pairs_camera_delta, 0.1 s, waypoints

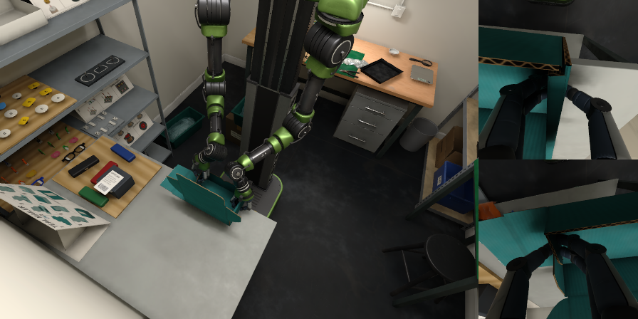R -199 95 1318, -18 72 67, 84 47 -28, 0, tips 0 -8 145, 12 4 145, -12 7 146. L 5 235 1272, -16 69 70, 87 43 -23, 4, tips 0 7 143, 12 -14 144, -12 -14 145. Base. Camera 1979, 6 -59 -80

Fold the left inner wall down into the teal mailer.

R: position x=+3 y=-1 z=+1 rotation rx=+0.1 ry=+0.8 rz=+0.5 thumb thumb_x=+0 thumb_y=+23 thumb_z=-12 index index_x=+0 index_y=-19 index_z=-11 middle middle_x=+0 middle_y=-18 middle_z=-9 | L: position x=+0 y=+0 z=-1 rotation rx=-0.5 ry=+0.5 rz=+0.7 grip=-4 thumb thumb_x=+0 thumb_y=-19 thumb_z=-10 index index_x=+0 index_y=+10 index_z=-4 middle middle_x=+0 middle_y=+15 middle_z=-7 | base forward=-1 left=-1 turn_left=+0.0
